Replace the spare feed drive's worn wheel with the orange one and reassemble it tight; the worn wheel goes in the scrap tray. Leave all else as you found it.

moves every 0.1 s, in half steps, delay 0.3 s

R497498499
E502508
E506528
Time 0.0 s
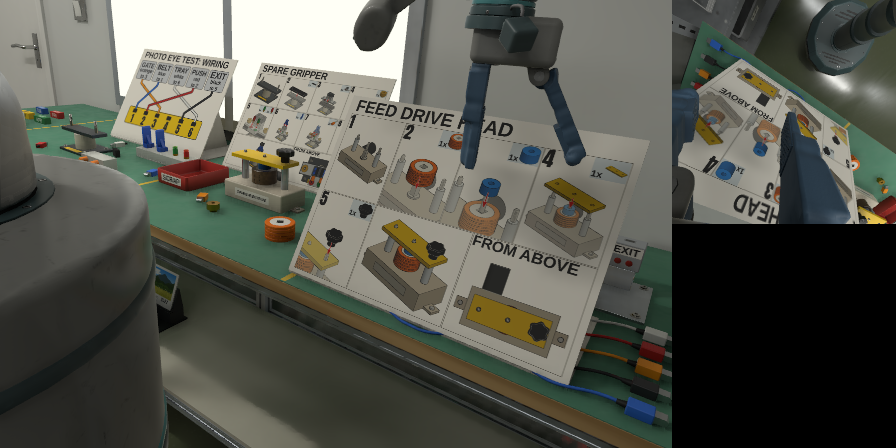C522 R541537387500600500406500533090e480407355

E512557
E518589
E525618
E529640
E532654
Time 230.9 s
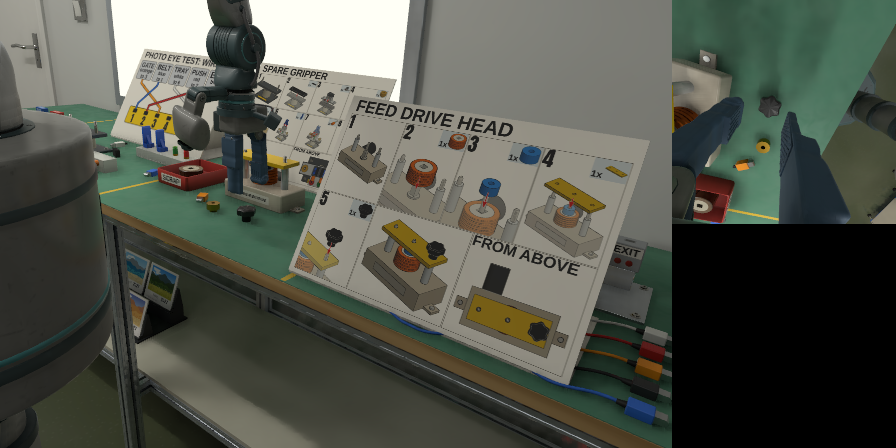C522 R457579471500600500444500417050e439425445

hold
R501498497
hold
hold
R500500500
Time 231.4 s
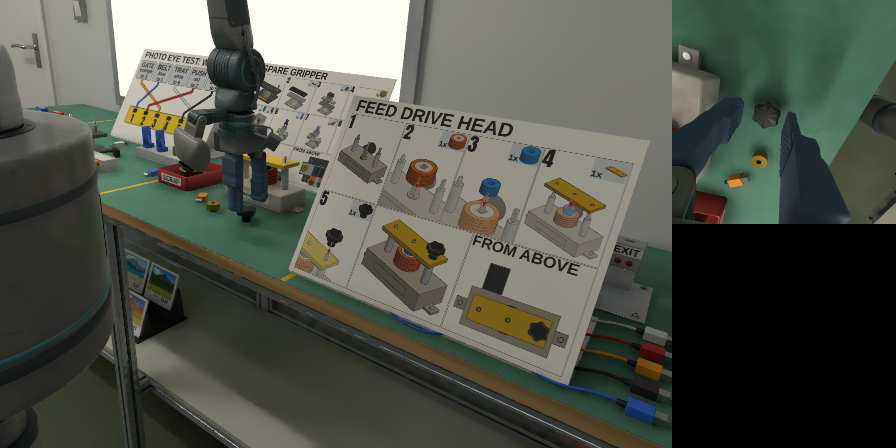C522 R457587472500600500444500417050e442431449

R500502500
R500506500
R502510499500500500497
R502512499
R502512499
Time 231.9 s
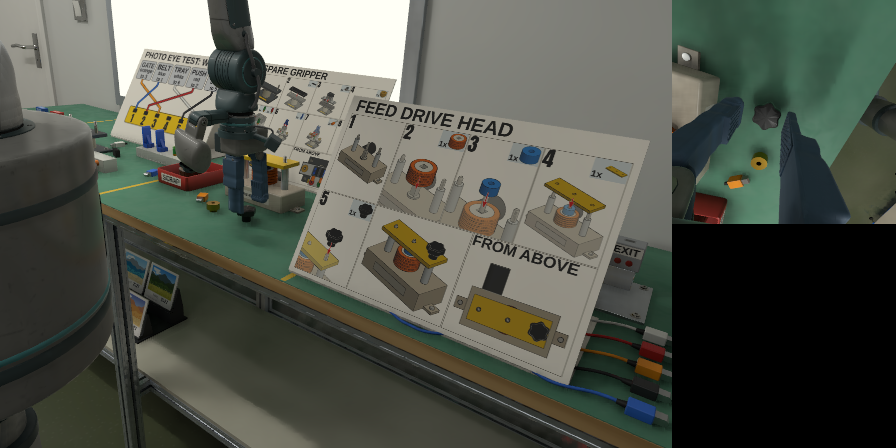C522 R458587472500600500444500417050e442432449

R500510500
R500510500
R498508501
hold
R499500498
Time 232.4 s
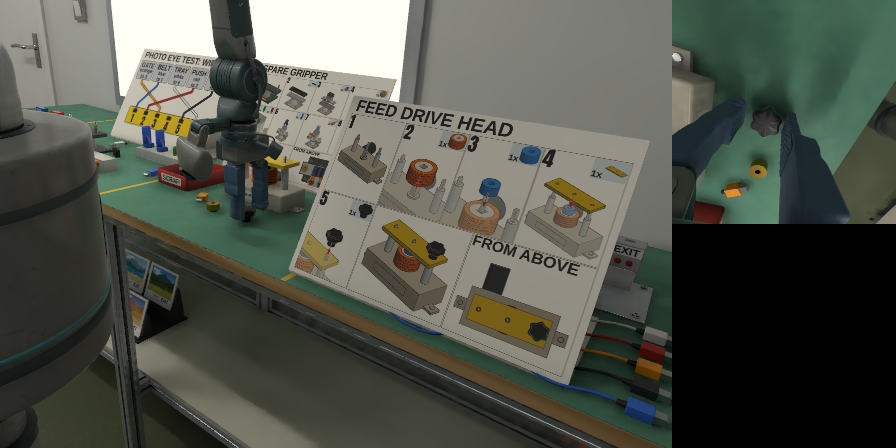C522 R458591472500600500444500417047e444435450

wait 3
R499498498500500500497
R499500498502500499496
R497500499
R498500501
R498498501499502498500
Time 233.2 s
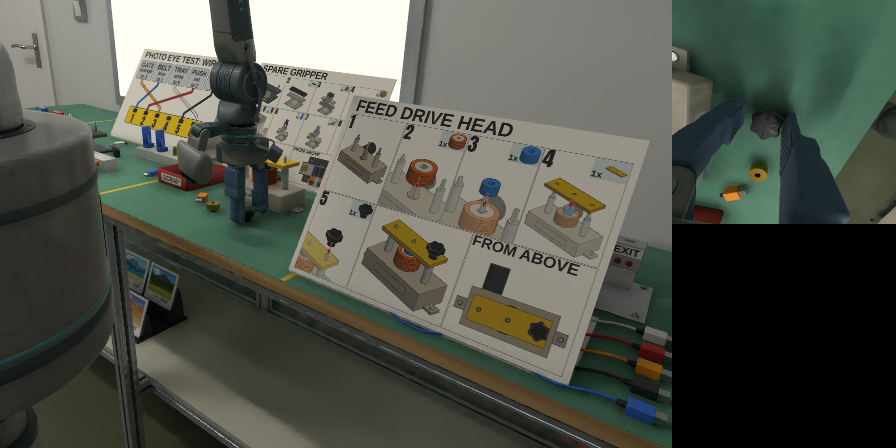C522 R458592472500600500444500417047e444436451

R498498501499502498497
R498498501500500500500
hold
hold
hold
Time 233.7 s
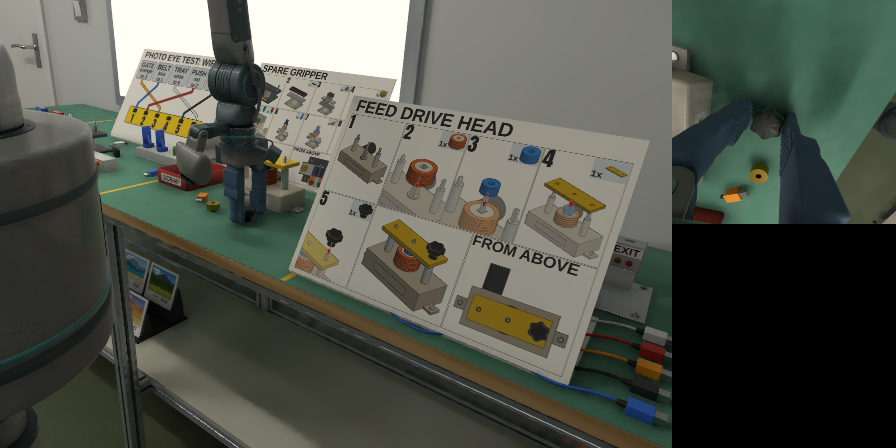C522 R458593473501600500443500418040e444436452

R499498498500500500496
hold
R499498498500500500496
hold
R499498498500500500490
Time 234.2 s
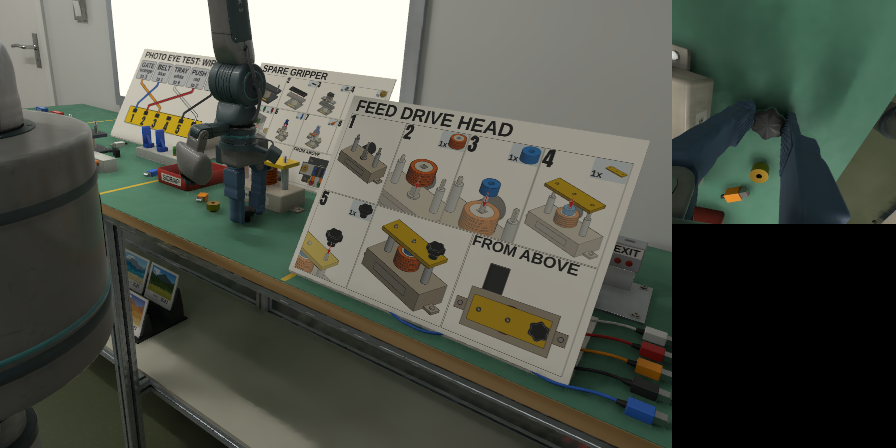C522 R458593473500600500443500418036e444436452

hold
hold
hold
hold
hold
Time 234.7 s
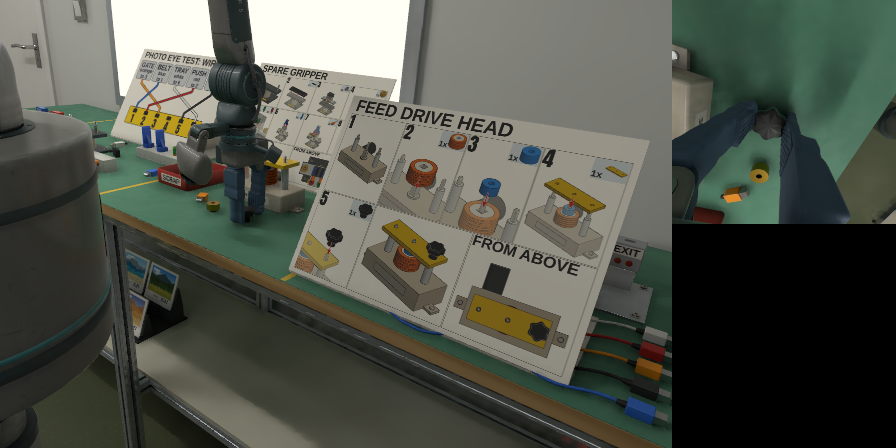C522 R458593473500600500443500418034e444436452

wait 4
R499486498
R499472498
R501458497500498500500
R502450496500496500500
R503444501500492500500
R502440503500490500500
R503438505500488500500
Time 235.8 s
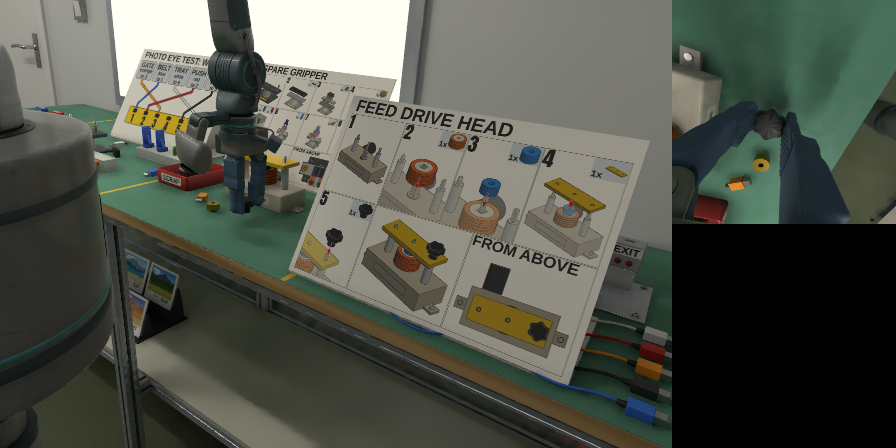C522 R458588473500600500444500417034e442432450

R506442506500486500500
R513454511500480500500
R519464517500474500500
R520468519500470500500
R519468518500470500500
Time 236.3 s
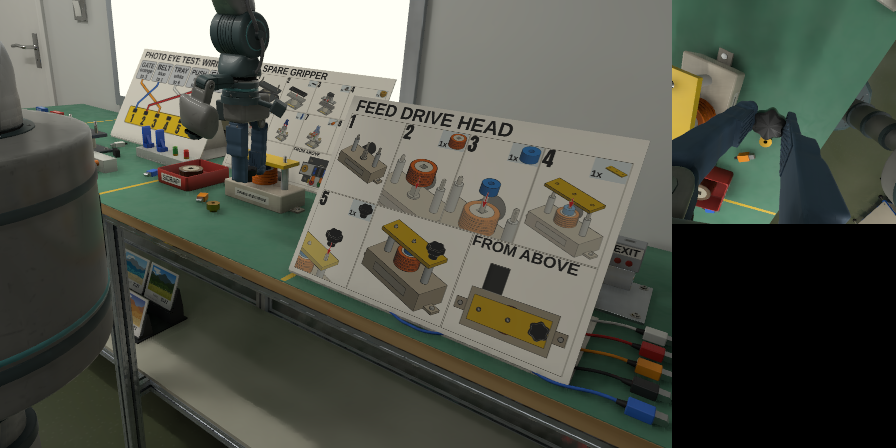C522 R460571474500600500454500411034e437421442

R517470517500470500500
R518472518500470500500
R519478520500472500500
R520484523502472498500
R521492526502470498500
